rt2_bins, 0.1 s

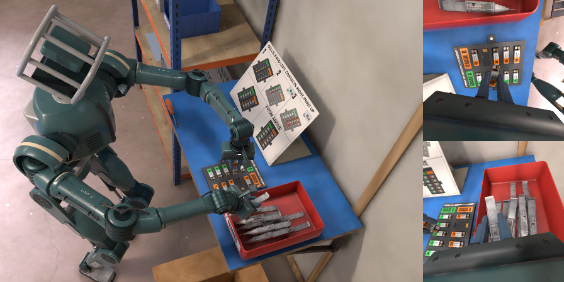R 679 3 102, 48 58 -66, 77 -64 0, 20. L 571 119 104, 0 0 -100, -94 -35 0, 15. Base. Camera 705 -771 1378, -16 60 -79, 94 32 6

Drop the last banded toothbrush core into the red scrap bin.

0 143 120 129 128 128 116 255 133 127 125 128 127 141 254 128 128 128
